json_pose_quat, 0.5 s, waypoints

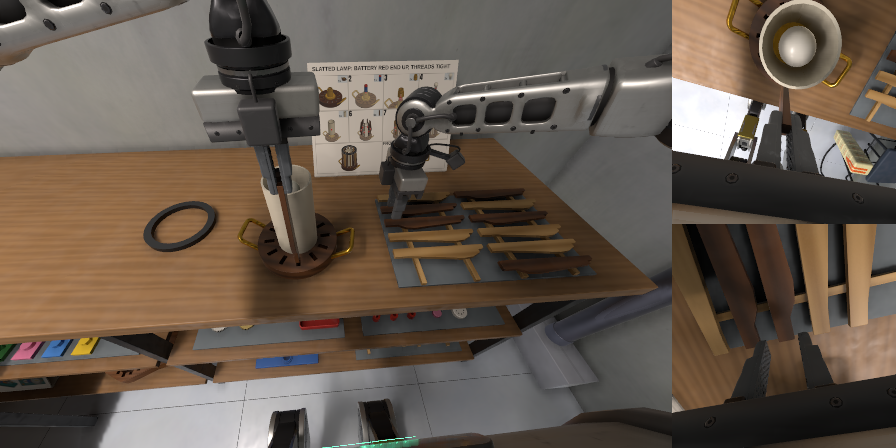R 478 -172 71, 0 0 -100, -100 2 0, 31. L 369 46 239, 0 0 -100, 6 -100 0, 7. Base. Head -5 48. Camera 119 -7 428, 67 -6 -74, -9 -100 0
{"right": {"position": [0.478, -0.172, 0.071], "rotation": [0.000, -0.700, 0.714, -0.002], "gripper": 0.031}, "left": {"position": [0.369, 0.046, 0.239], "rotation": [0.002, -1.000, -0.028, 0.000], "gripper": 0.007}, "base": [0.000, 0.000, 0.000], "head": [-0.088, 0.836]}

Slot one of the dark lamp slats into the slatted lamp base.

{"right": {"position": [0.477, -0.172, 0.070], "rotation": [0.001, -0.698, 0.716, -0.002]}, "left": {"position": [0.375, 0.045, 0.235], "rotation": [0.002, -1.000, -0.028, -0.001], "gripper": 0.000}}
